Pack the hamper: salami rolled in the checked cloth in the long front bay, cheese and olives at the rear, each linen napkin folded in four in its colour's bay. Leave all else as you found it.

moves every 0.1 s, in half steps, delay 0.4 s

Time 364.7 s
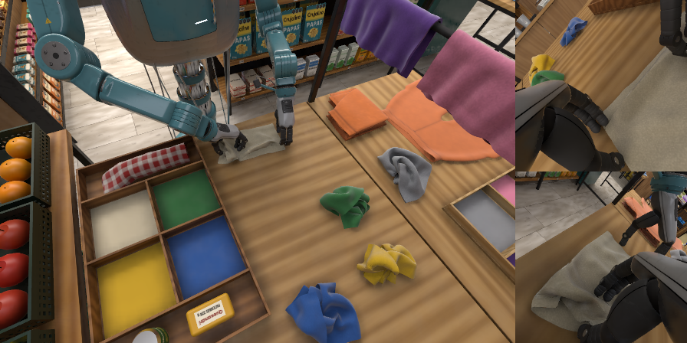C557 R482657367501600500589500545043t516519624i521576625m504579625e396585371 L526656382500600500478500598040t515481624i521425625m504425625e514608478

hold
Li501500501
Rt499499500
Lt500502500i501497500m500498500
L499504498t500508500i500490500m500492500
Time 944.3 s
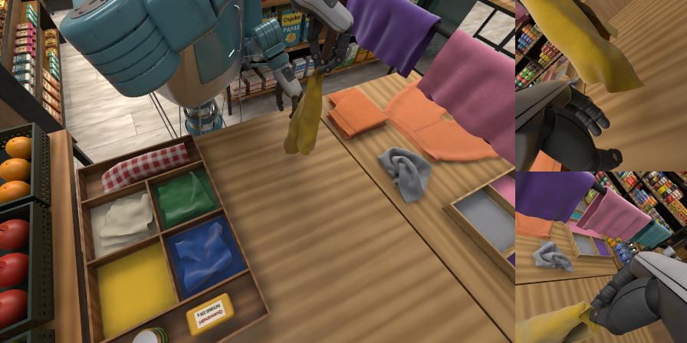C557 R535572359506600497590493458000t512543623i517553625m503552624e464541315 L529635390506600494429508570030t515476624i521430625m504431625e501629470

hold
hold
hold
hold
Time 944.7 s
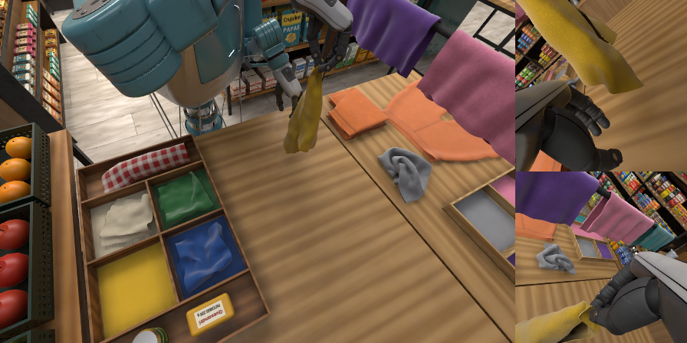C557 R535572359507600497591493458000t512543623i517553625m503552624e464541315 L529635390506600494429508570030t515476624i521430625m504431625e501629470

hold
hold
hold
hold
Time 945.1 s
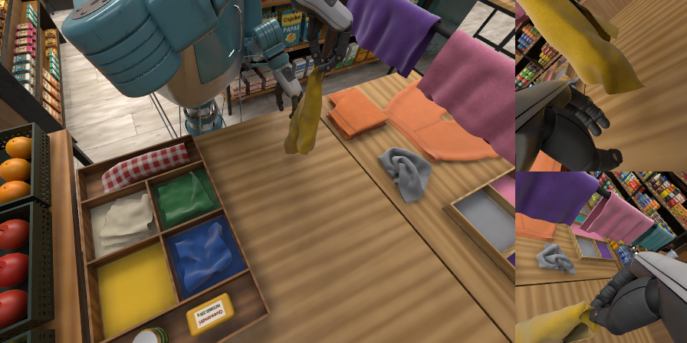C557 R535572359507600497591493458000t512543623i517553625m503552624e464541315 L529635390506600494429508570030t515476624i521430625m504431625e501629470

hold
hold
hold
hold
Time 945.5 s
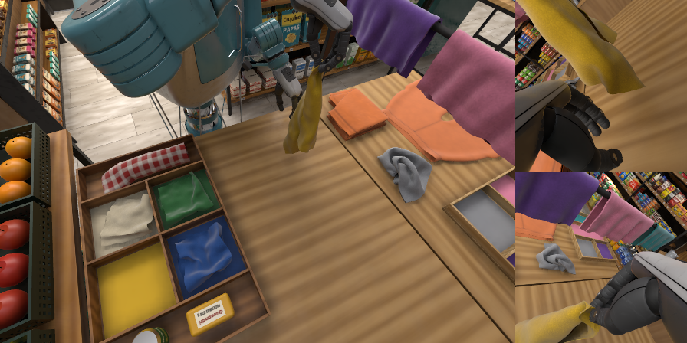C557 R535572359507600497591493458000t512543623i517553625m503552624e464541315 L529635390506600494429508570030t515476624i521430625m504431625e501629470

hold
hold
hold
hold
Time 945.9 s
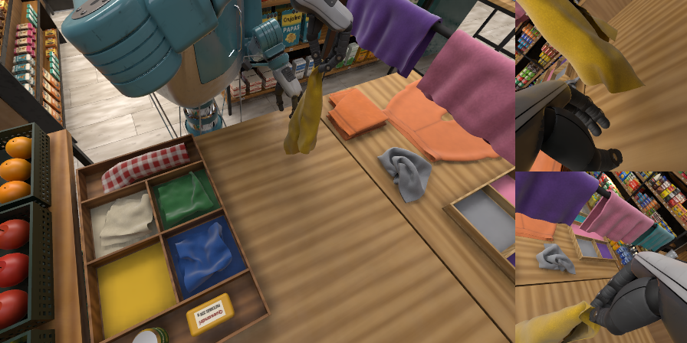C557 R535572359507600497591493458000t512543623i517553625m503552624e464541315 L529635390506600494429508570030t515476624i521430625m504431625e501629470

hold
hold
hold
hold
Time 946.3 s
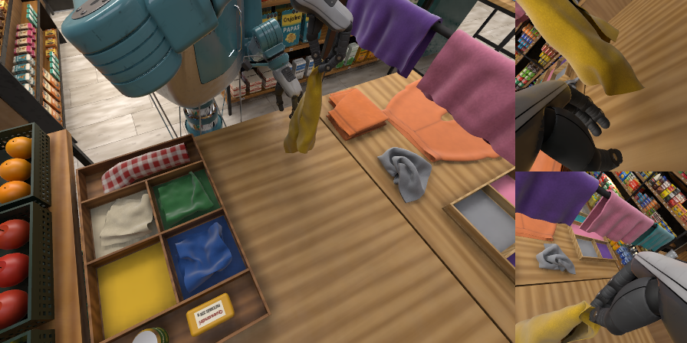C557 R535572359507600497591493458000t512543623i517553625m503552624e464541315 L529635390506600494429508570030t515476624i521430625m504431625e501629470

hold
hold
hold
hold
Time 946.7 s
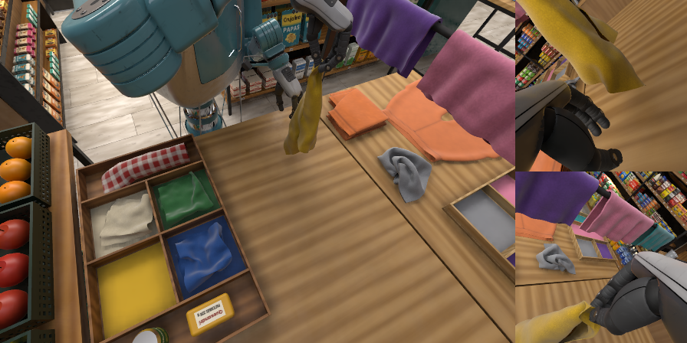C557 R535572359507600497591493458000t512543623i517553625m503552624e464541315 L529635390506600494429508570030t515476624i521430625m504431625e501629470

hold
hold
R504500495500494500500
R511500490500488500500
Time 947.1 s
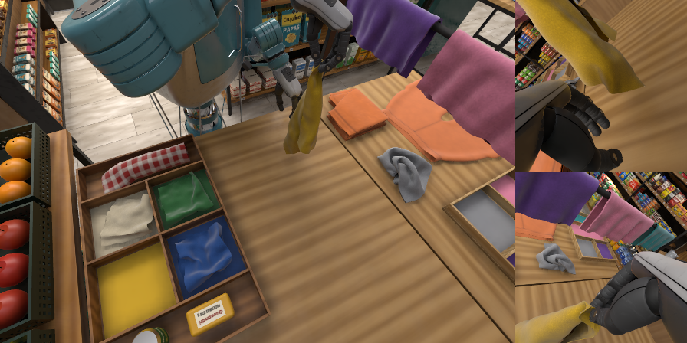C557 R535572359507600497591493458000t512543623i517553625m503552624e464541315 L529635390506600494429508570030t515476624i521430625m504431625e501629470

R515500485501482502500
R519500481501476502500e481504490
R521500480501474502500
R521498480501472502500
R519500481501472502500
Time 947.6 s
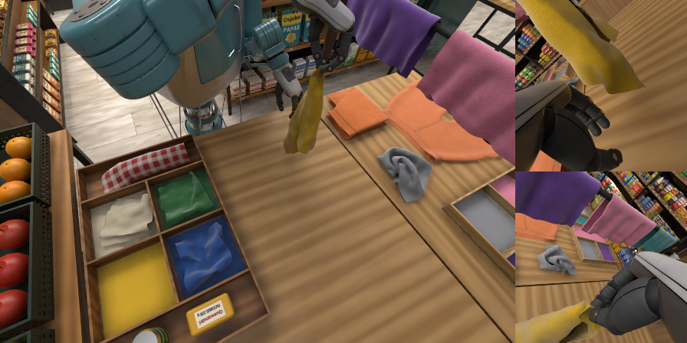C557 R537572358506600497593493464000t512543623i517553625m503552624e462543314 L529635390506600494429508570030t515476624i521430625m504431625e501629470

R519500481501474502500
R519500481501474502500
R519500481501474502500
R519500481500474500500
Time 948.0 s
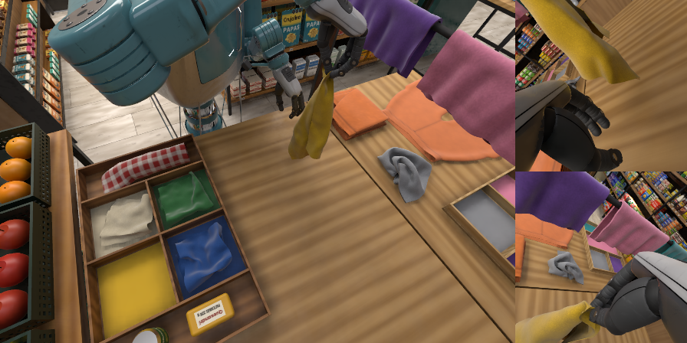C557 R541572354505600499598495483000t512542623i517553625m503552624e460544313 L529635390506600494429509570030t515476624i521430625m504431625e501629470

R518500482500472500500t506522490
R518500482499472503500
R518500482499474503500
R519500484498474501500
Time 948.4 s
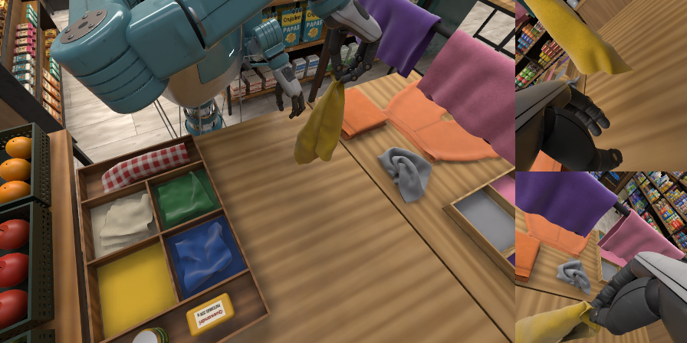C557 R545572350504600500600496500000t512542623i517553625m503552624e460546313 L529635390506600494429508570030t515476624i521430625m504431625e501629470

R516500483498474501500
R516500483499474503500
R517500485499474503500
R513500486500478500500
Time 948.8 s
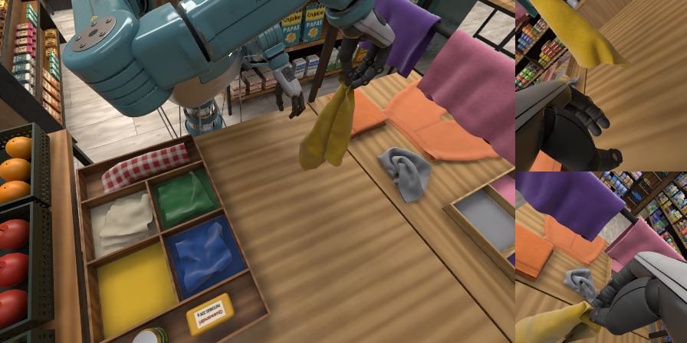C557 R549572346502600501597498522000t512542623i517553625m503552624e462548314 L529635390506600494429508570030t515476624i521430625m504431625e501629470

R509500491500484500500
R503500494
hold
hold
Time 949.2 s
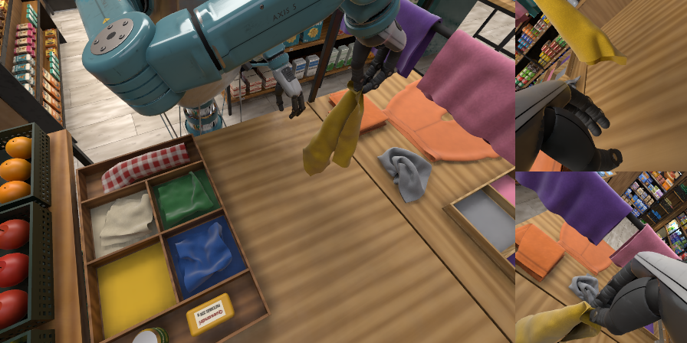C557 R553572342500600500591499541000t511542623i517553625m503552624e466549316 L529635390506600494429508570030t515476624i521430625m504431625e501629470

hold
hold
hold
R500500500500498500500
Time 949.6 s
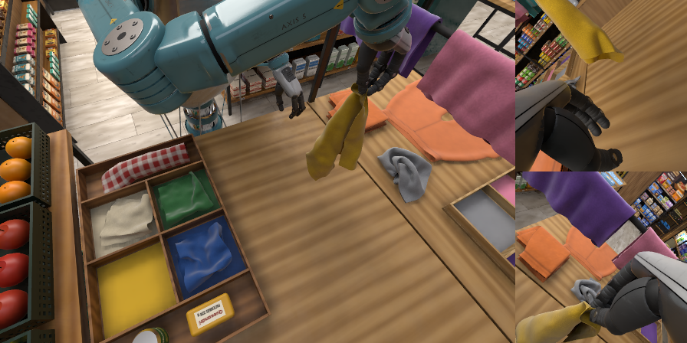C557 R553572341501600500589499545000t511542623i517553625m503552624e467549316 L529635390506600494429509570030t515476624i521430625m504431625e501629470

hold
hold
hold
hold
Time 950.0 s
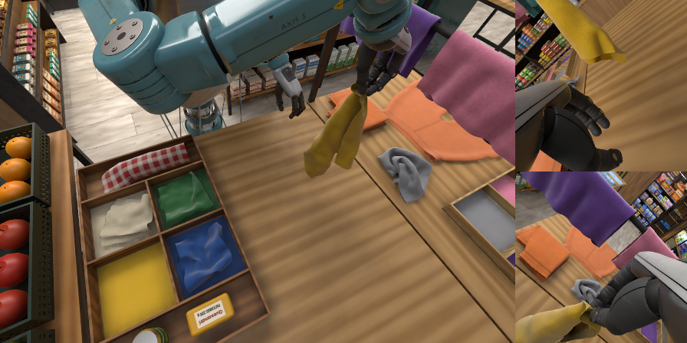C557 R553572341501600500589499545000t511542623i517553625m503552624e467549316 L529635390506600494429508570030t515476624i521430625m504431625e501629470

R496508502
R495516503
R492526502
R490530503
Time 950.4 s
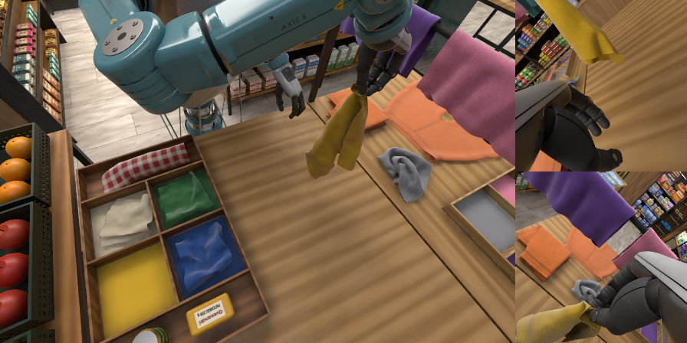C557 R553572341501600500589499546000t511542623i517553625m503552624e467549316 L529635390506600494429508570030t515476624i521430625m504431625e501629470

R486534503e486510490
R484534504499500503500
R484532504
R485530506
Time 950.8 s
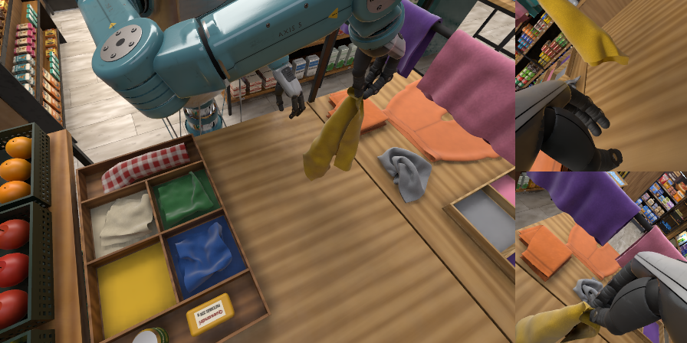C557 R552576342500600500589499546000t511542623i517553625m503552624e465552315 L529635390506600494429508570030t515476624i521430625m504431625e501629470

R483530507
R480528506
R479528504
R478528505
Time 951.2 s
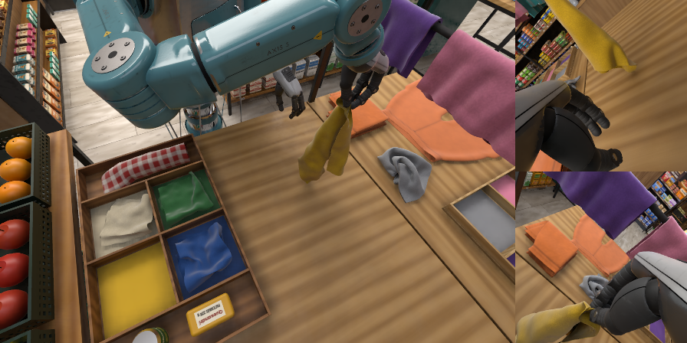C557 R549583343499600500589501546000t511542623i517553625m503552624e461555313 L529635390506600494429508570030t515476624i521430625m504431625e501629470

R477526508
R476526506
R476524506
R474524507
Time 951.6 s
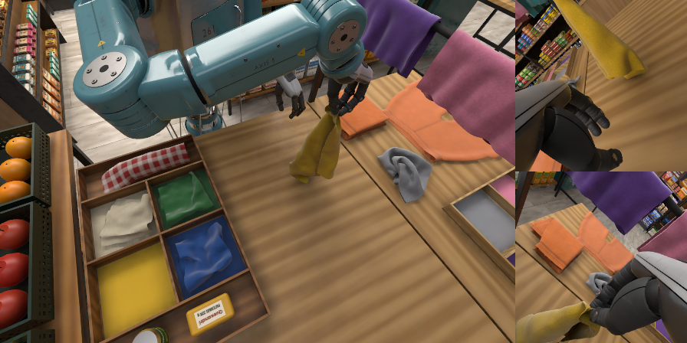C557 R544590344499600500589501546000t511542623i517553625m503552624e457558311 L529635390506600494429508570030t515476624i521430625m504431625e501629470

R473524509
R472524508
R472524508
R472524508
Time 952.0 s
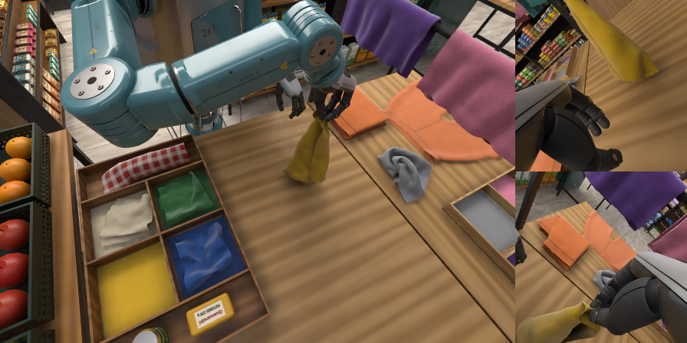C557 R539595345499600500589501546000t511542623i517553625m503552624e452561309 L529635390506600494429508570030t515476624i521430625m504431625e501629470

R471524509
R471522509
R471522506
R472524508e473500496
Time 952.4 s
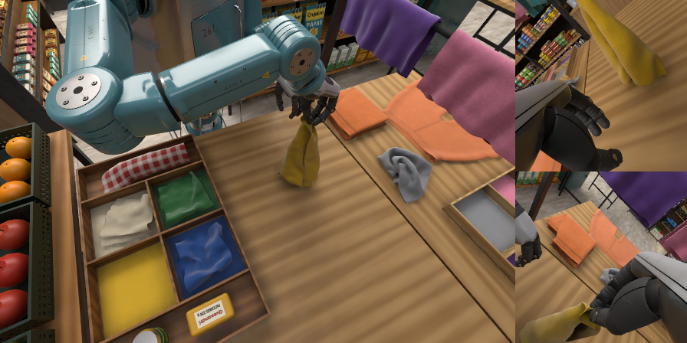C557 R534600347500600500589501546000t511542623i517553625m503552624e448563308 L529635390506600494429508570030t515476624i521430625m504431625e501629470

R472524508
R472522508
R472524508
R473522505
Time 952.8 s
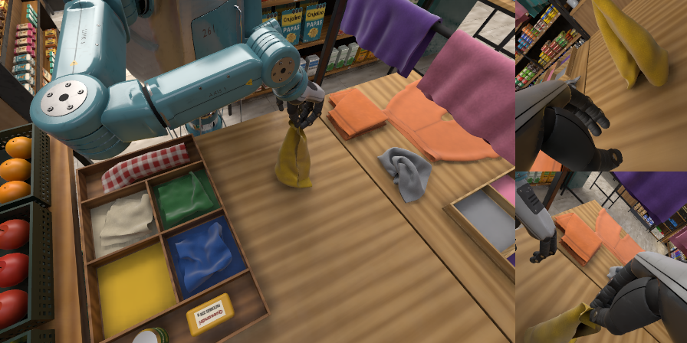C557 R527605348499600500589501546000t511542623i517553625m503552624e441564307 L529635390506600494429508570030t515476624i521430625m504431625e501629470

R473522505
R471522506
R472522508
R472522508
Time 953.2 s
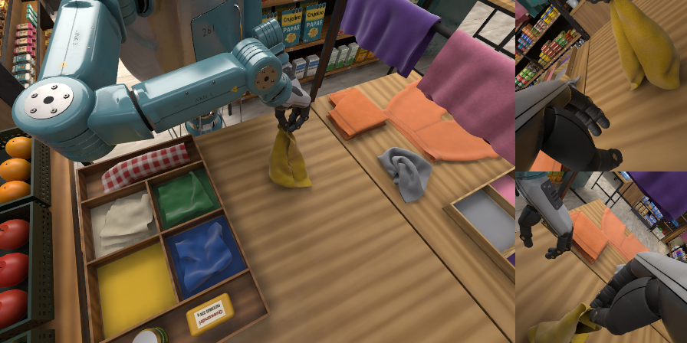C557 R521610350499600500589501546000t511542623i517553625m503552624e435566306 L529635390506600494429508570030t515476624i521430625m504431625e501629470

R471522506
R471522506
R478518505
R486512503
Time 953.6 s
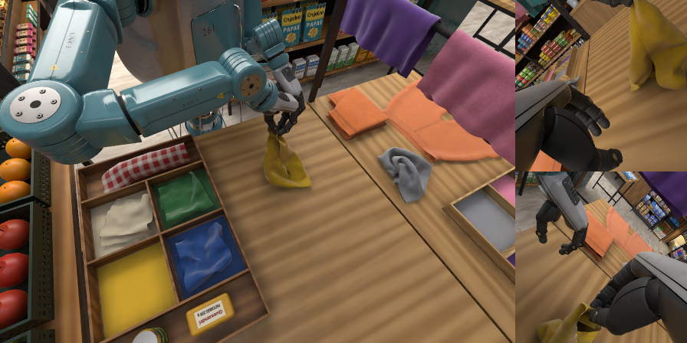C557 R515615351500600500589500546000t511542623i517553625m503552624e430567306 L529635390506600494429508570030t515476624i521430625m504431625e501629470

R492506502
hold
hold
hold
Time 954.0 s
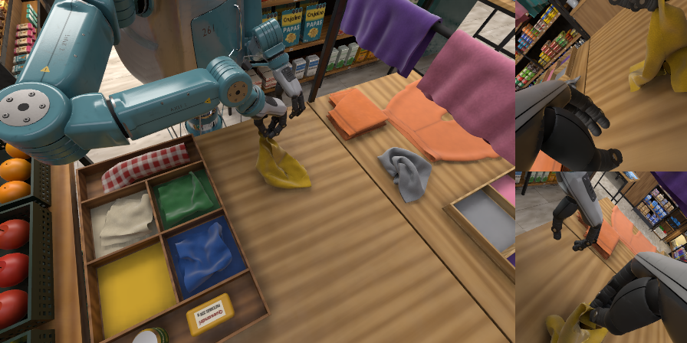C557 R510619352499600500589501546000t511542623i517553625m503552624e426568307 L529635390506600494429508570030t515476624i521430625m504431625e501629470

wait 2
R503500501 L503500501 B500500499
R506500503 L505500504 B499500497
R509500504500498500500 L507500505500498500500 B498500496
R512500505 L508500507500496500500 B498499494
R514500506500496500500 L508500507 B498499493
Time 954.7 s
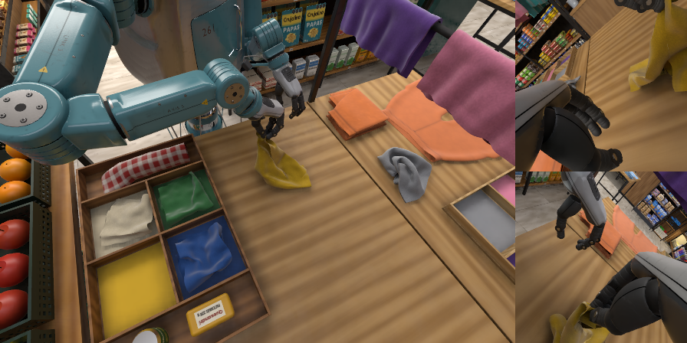C557 R509620353499600500589501546000t511542623i517553625m503552624e425568307 L529635390506600494429508570030t515476624i521430625m504431625e501629470

R518500504500496500500 L511500508500496500500 B498499491
R520500508500496500500 L514500510500496500500 B497499490
R521500509500496500500 L518500513500496500500 B496499488
R523500510499494498500 L518500513500494500500 B496499487
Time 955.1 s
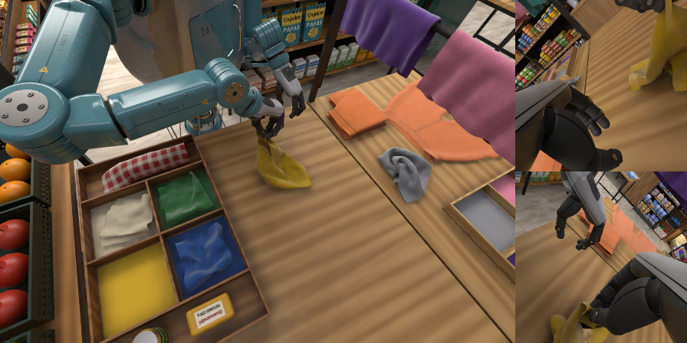C557 R509620353499600500589501545000t511542623i517553625m503552624e425569307 L529635390506600494429508570030t515476624i521430625m504431625e501629470

R528500510499494498500 L519500515500494500500 B495499486
R531500511500494500500 L522500516500494500500 B495499485
R532500515500492500500 L523500518500492500500 B495499484
R534500514500492500500 L525500518500492500500 B495498482
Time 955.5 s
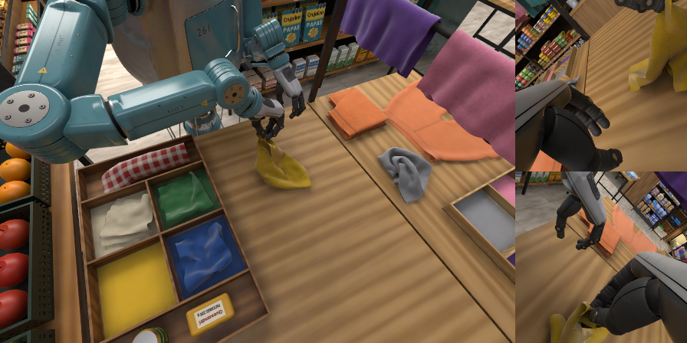C557 R509620353500600500589501545000t511542623i517553625m503552624e424570309 L529635390506600494429509570030t515476624i521430625m504431625e501629470

R537500515500492500500 L526500520500492500500 B494498481
R537500515500492500500 L526500520500492500500 B494498480
R540498515499492498500e546498505 L527500522500492500500 B493498480
R542500516499492498500 L530500523500492500500 B493498479
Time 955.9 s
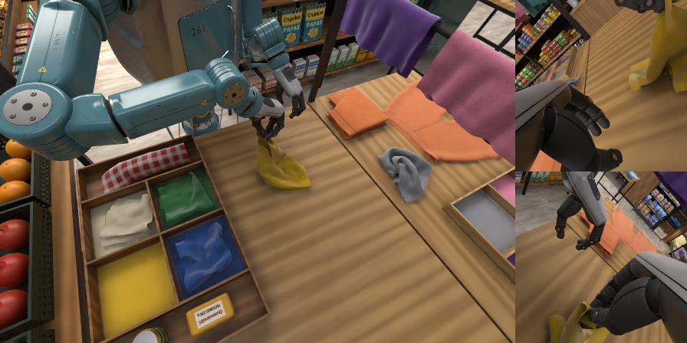C557 R510620353500600500589501546000t511542623i517553625m503552624e424571310 L529635390506600494429508570030t515476624i521430625m504431625e501629470

R541500517500490500500 L530498523500490500500 B493499478
R543500518500490500500 L533500524500490500500 B493499478
R545500517500492500500 L533502524502490499500 B493498477
R545500517500492500500 L531500525502490499500 B493498477
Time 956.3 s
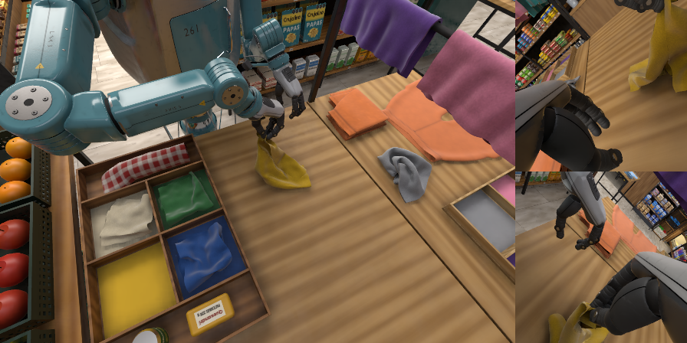C557 R509620352500600499589500545000t511542623i517553625m503552624e422572314 L529635390506600494430508570030t515476624i521430625m504431625e501629470

R545500517502490499500 L531498525500490500500 B493498477
R547500521499490498500 L534500525500490500500 B492498476
R546498519499490498500 L534500525500490500500 B492498476
R545500517500490500500 L534500525500490500500e515498519 B492498476
